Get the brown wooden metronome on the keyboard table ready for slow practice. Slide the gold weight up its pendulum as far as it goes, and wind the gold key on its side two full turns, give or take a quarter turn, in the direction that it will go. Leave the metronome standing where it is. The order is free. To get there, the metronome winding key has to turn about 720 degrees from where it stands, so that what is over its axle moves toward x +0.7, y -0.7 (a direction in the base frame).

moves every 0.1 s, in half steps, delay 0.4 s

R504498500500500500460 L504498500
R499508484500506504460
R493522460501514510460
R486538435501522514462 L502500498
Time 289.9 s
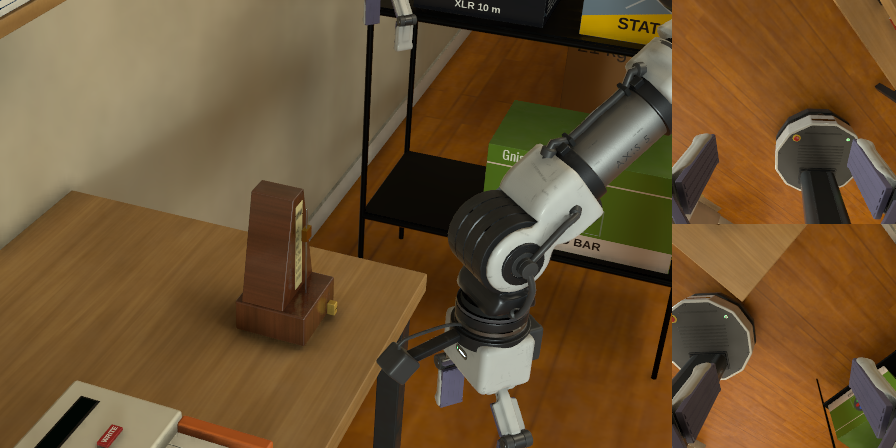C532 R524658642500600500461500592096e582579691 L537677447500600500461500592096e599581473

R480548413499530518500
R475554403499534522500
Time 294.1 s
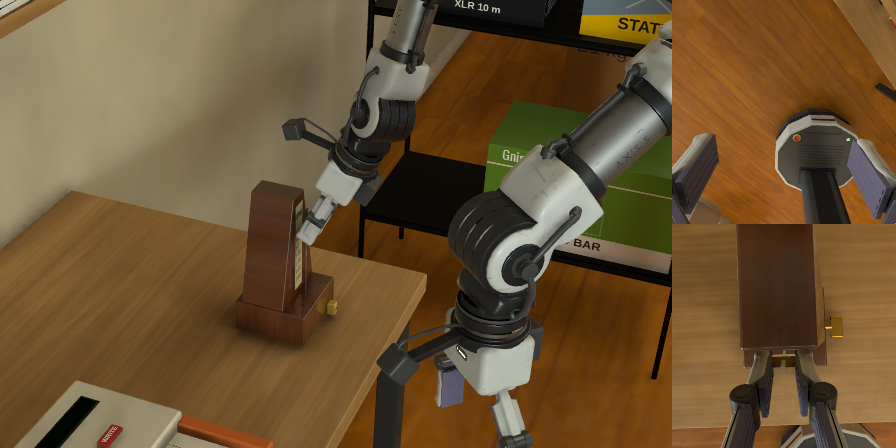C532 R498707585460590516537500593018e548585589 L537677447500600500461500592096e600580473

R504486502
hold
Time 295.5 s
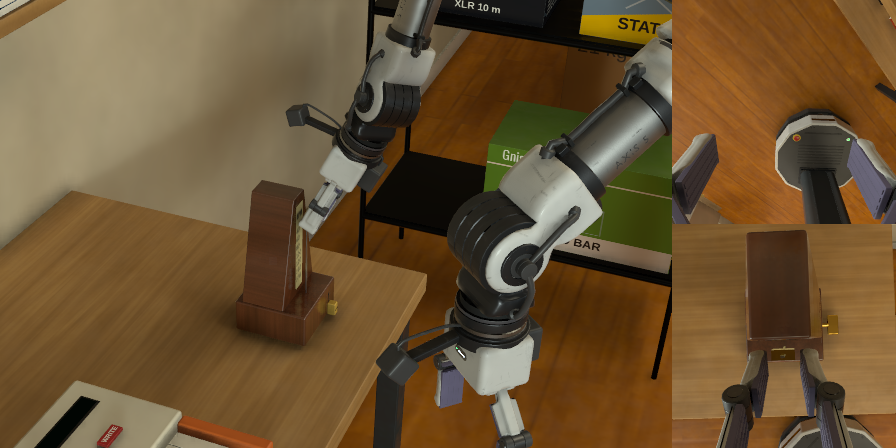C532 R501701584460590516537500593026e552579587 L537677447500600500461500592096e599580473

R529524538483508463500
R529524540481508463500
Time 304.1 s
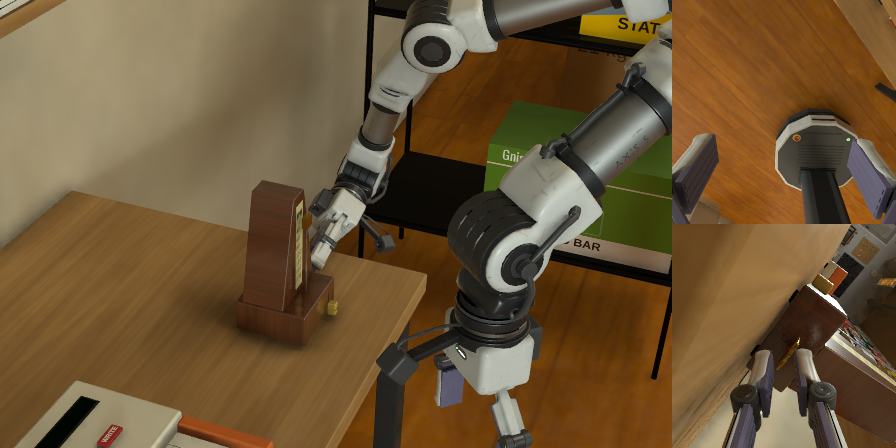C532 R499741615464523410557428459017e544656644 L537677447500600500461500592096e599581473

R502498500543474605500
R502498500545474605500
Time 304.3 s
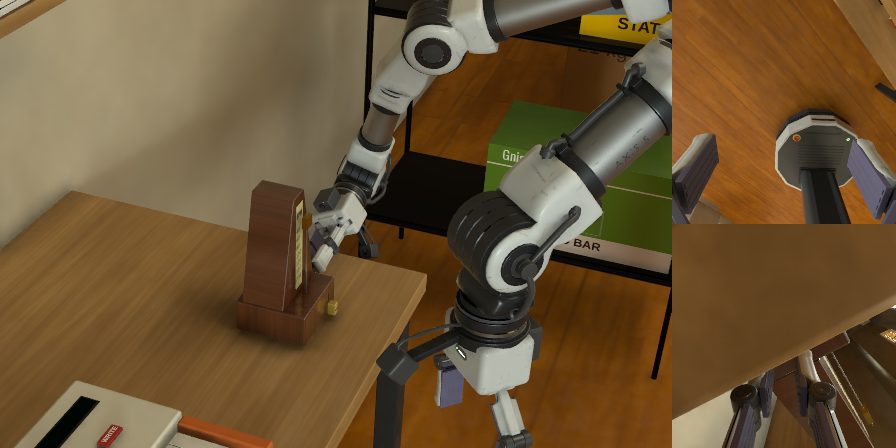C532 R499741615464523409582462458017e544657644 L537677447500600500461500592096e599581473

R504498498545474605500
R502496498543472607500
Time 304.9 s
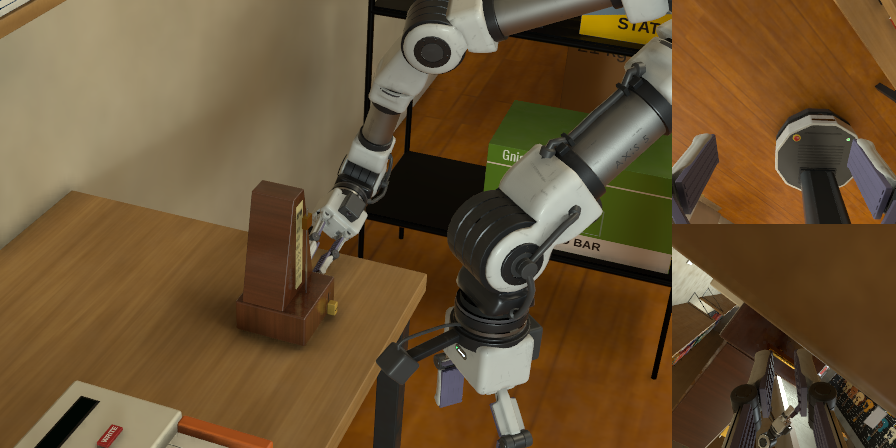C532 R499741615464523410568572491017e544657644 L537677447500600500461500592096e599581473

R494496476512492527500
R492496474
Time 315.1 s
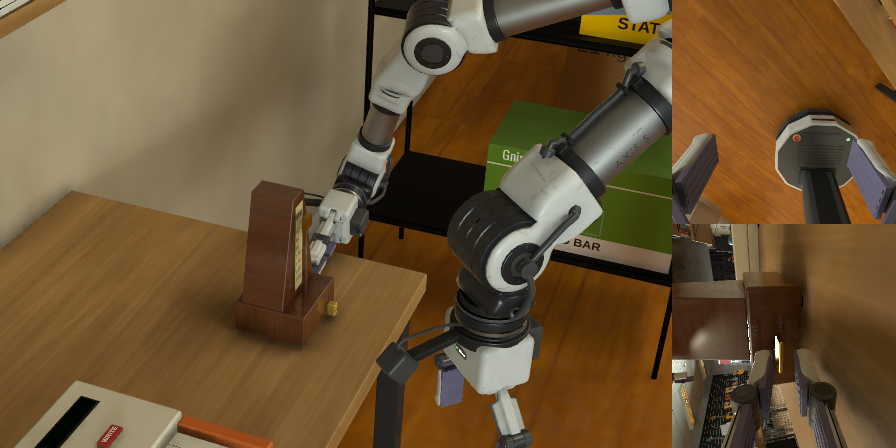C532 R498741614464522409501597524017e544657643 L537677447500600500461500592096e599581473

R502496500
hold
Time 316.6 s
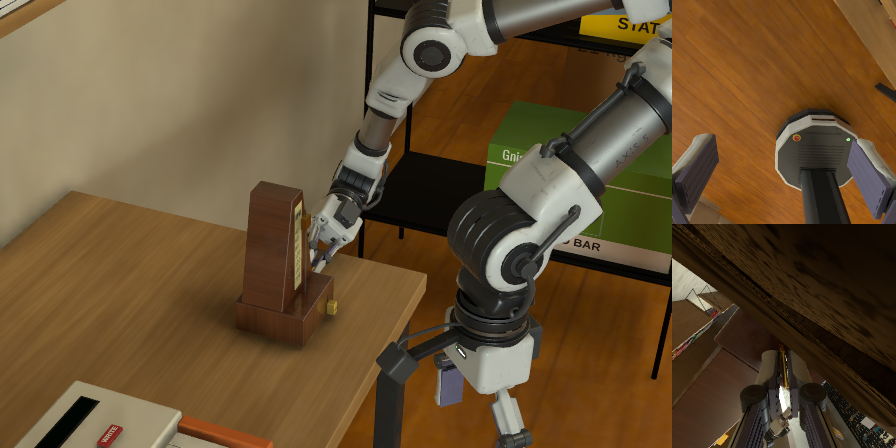C532 R497741610464522409583552480006e544657641 L537677447500600500461500592096e599581473

R504498500457526395500
R504498500457528393500
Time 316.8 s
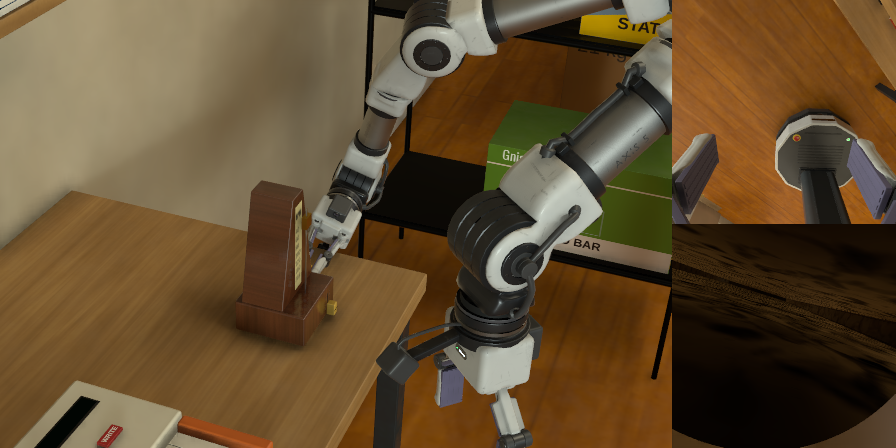C532 R497741610464523410593513466009e544657641 L537677447500600500461500592096e599581473

R504496498457526395500
R504496498457526395500
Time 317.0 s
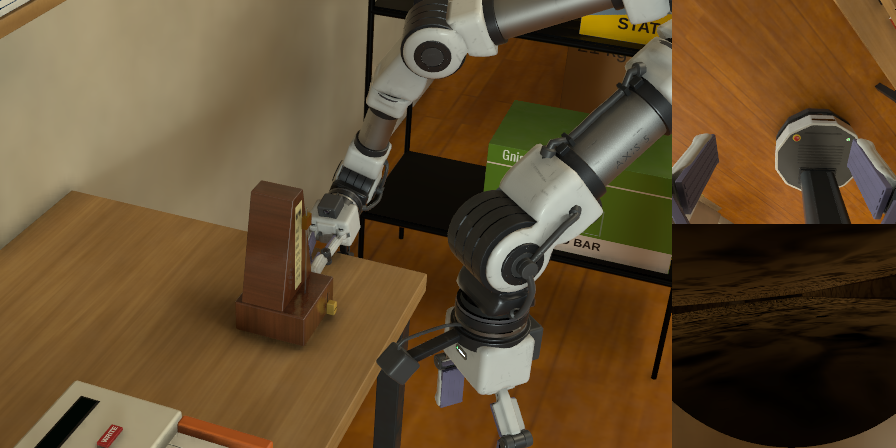C532 R497741610464522409590482460010e544657641 L537677447500600500461500592096e599581473

R502496498457526395500
R502496500464522414500
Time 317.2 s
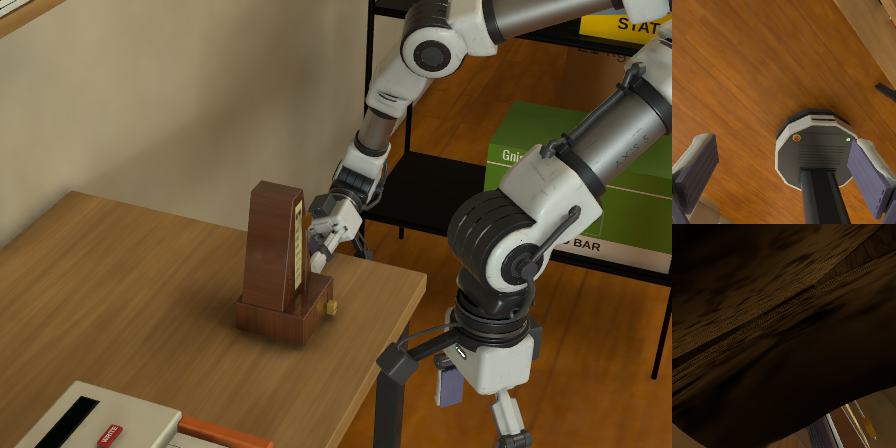C532 R497741610464522409573446458010e544657641 L537677447500600500461500592096e599581473

R502496500481512457500
hold
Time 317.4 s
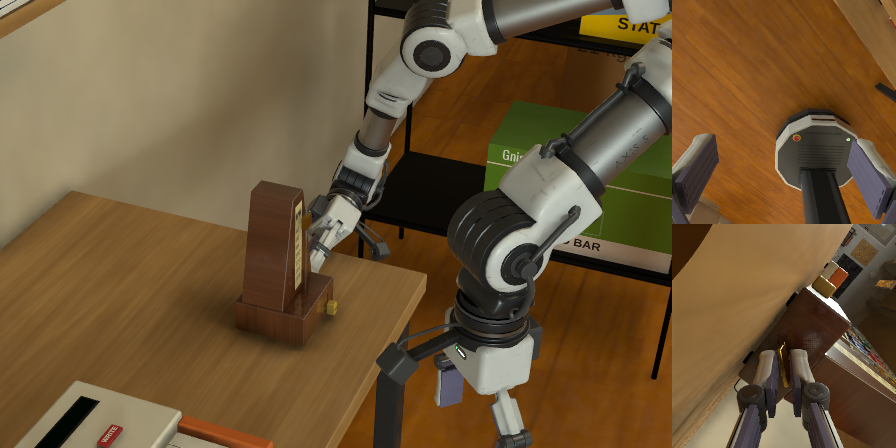C532 R497741610464523409535413465010e544657641 L537677447500600500461500592096e599581473

hold
R509494513500500500517
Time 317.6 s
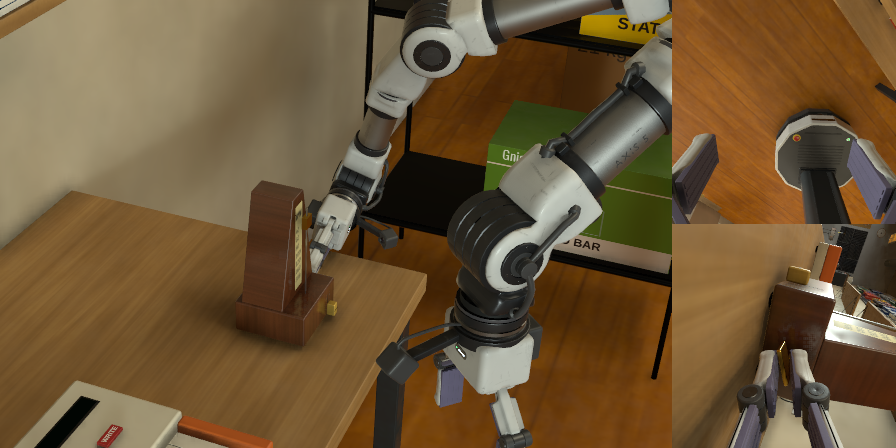C532 R497741610464523409506404474010e544657641 L537677447500600500461500592096e599581473

R518490533
R528480558
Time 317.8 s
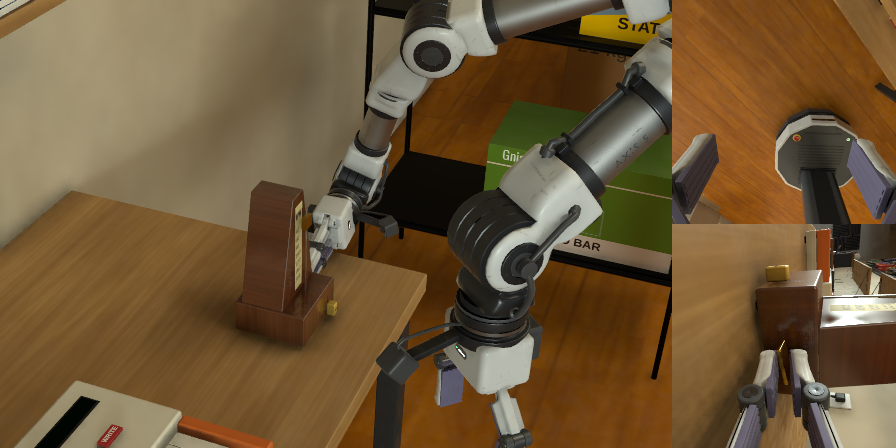C532 R497741610464522410486403482010e544657641 L537677447500600500461500592096e599581473

R533464574
R535444576
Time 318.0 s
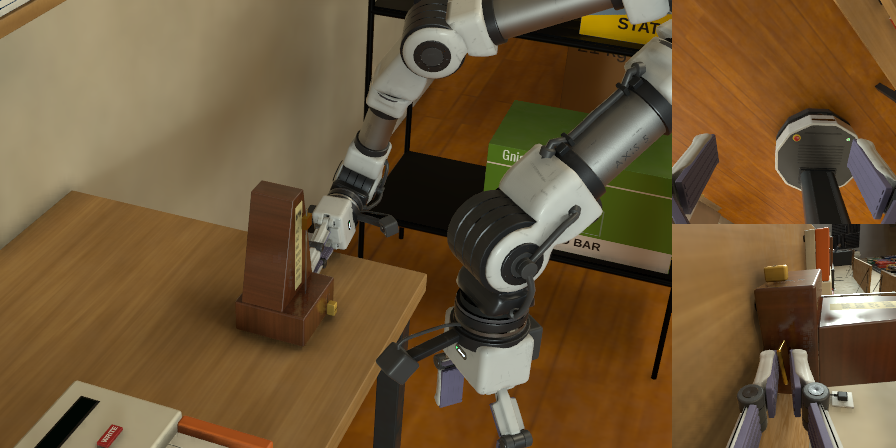C532 R497741610464522409486403482010e544657641 L537677447500600500461500592096e599581473

R533432566
R523432547
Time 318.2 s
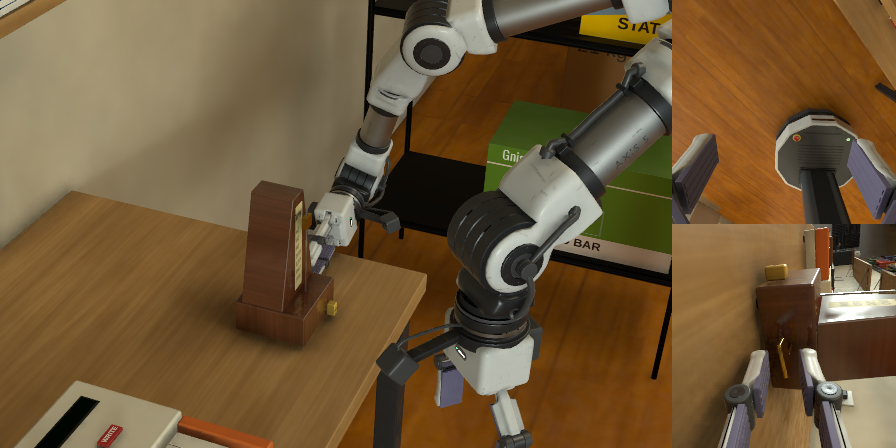C532 R499740614464522410485403482027e544655645 L537677447500600500461500592096e599581473

R514440531
R509462515
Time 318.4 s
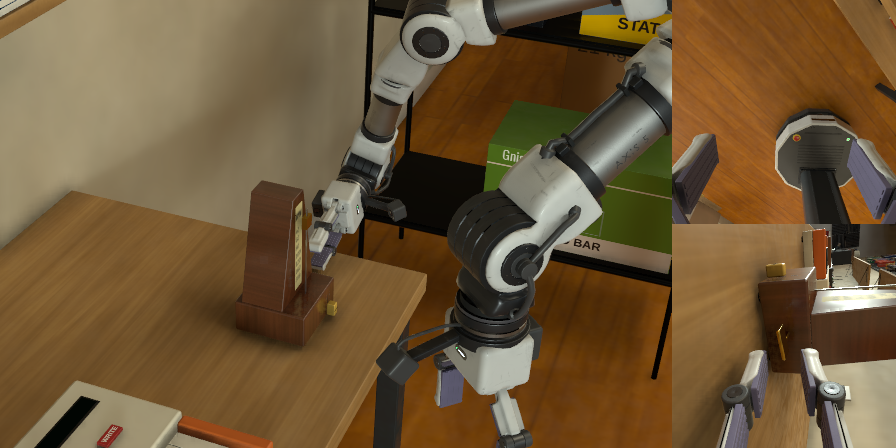C532 R501738620463522410485403482027e544653649 L537677447500600500461500592096e599581473

hold
hold
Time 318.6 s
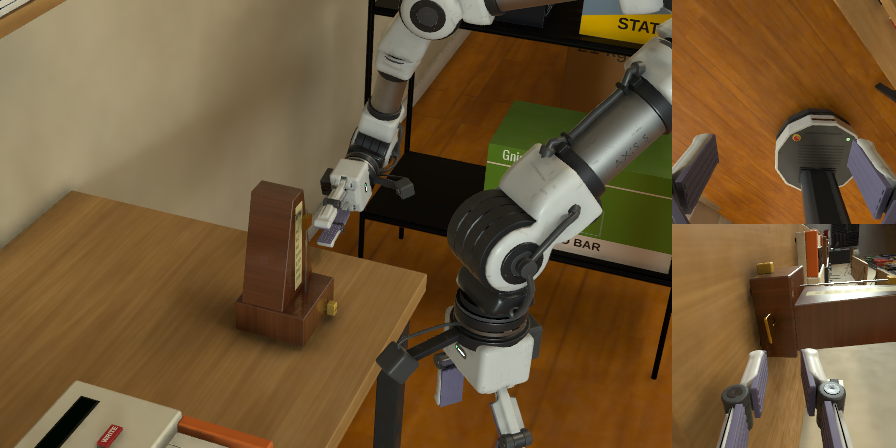C532 R505730629463522410485403482027e545642659 L537677447500600500461500592096e599581473

hold
hold
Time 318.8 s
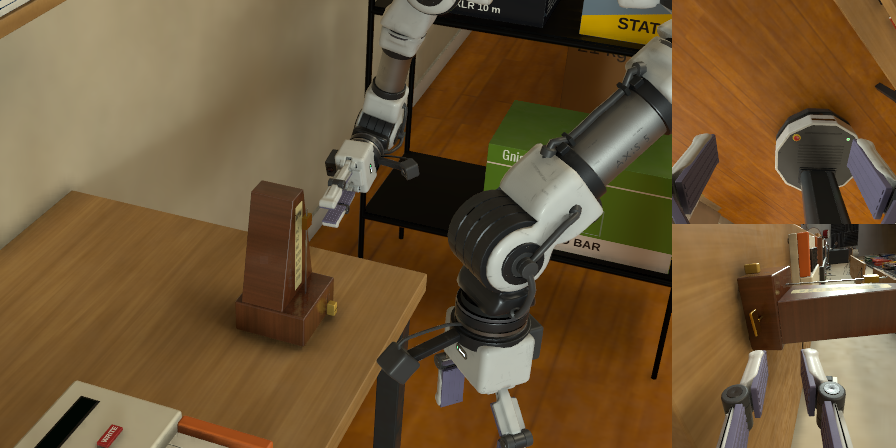C532 R506725631463522410485403482027e546639662 L537677447500600500461500592096e599581473

hold
hold
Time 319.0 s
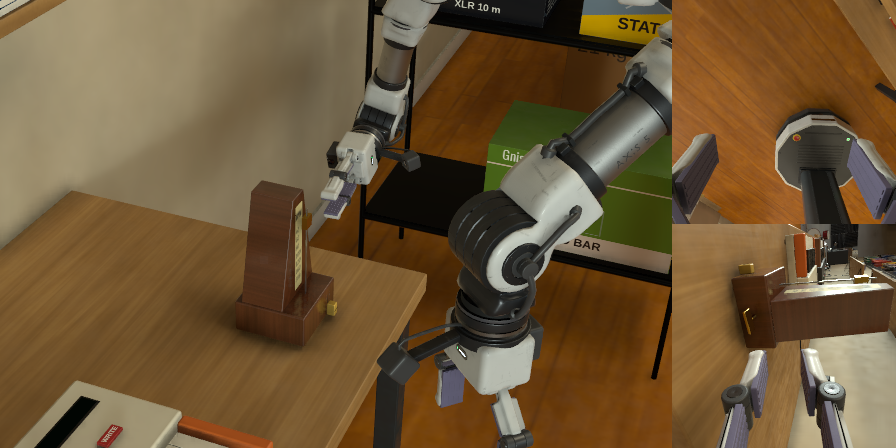C532 R506723632463522410485403482027e546637663 L537677447500600500461500592096e599581473

hold
hold
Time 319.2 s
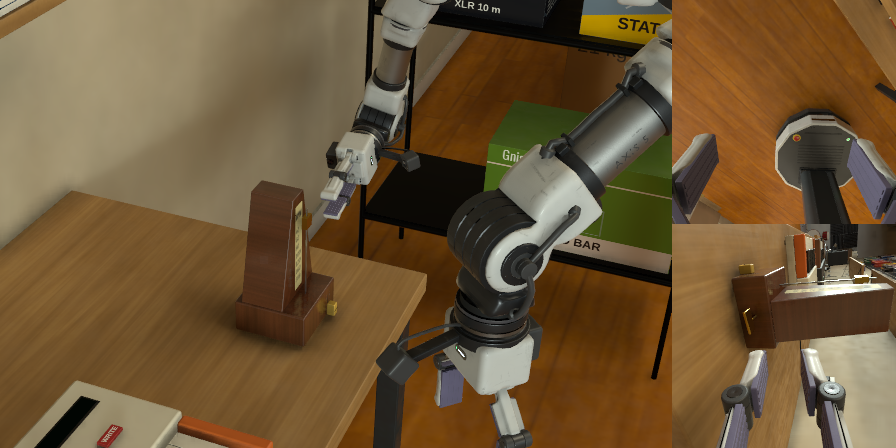C532 R506724632464522410485403482027e546637663 L537677447500600500461500592096e599581473

hold
hold
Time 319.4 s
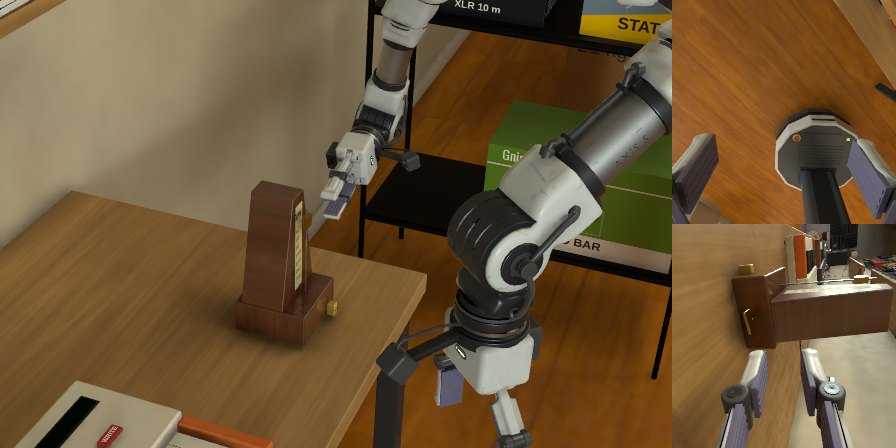C532 R506724632464522410485403482027e546637663 L537677447500600500461500592096e599581473

hold
hold
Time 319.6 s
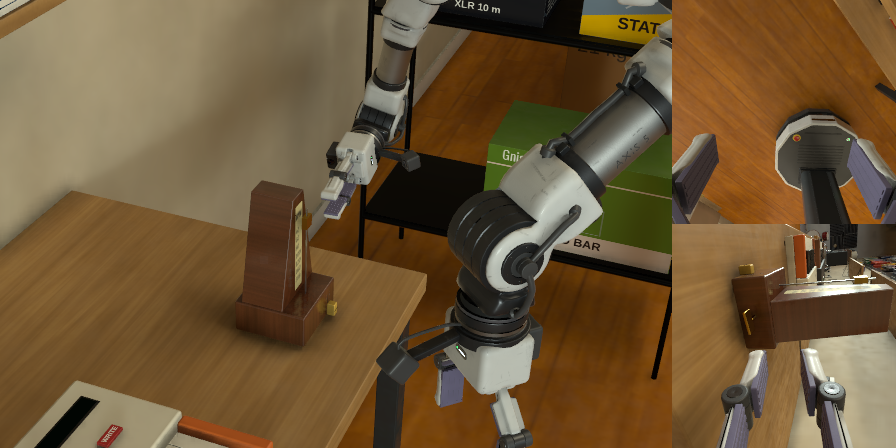C532 R506724632464522409485403482027e546637663 L537677447500600500461500592096e599581473

hold
hold
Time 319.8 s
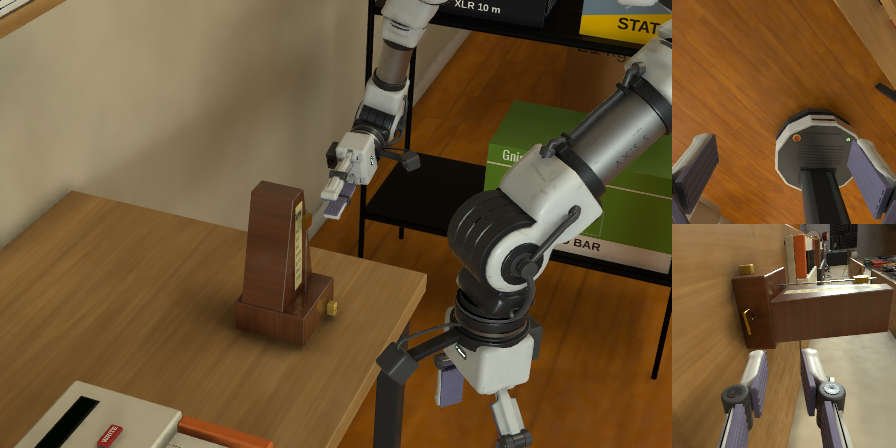C532 R506724632464522409485403482027e546637663 L537677447500600500461500592096e599581473

done
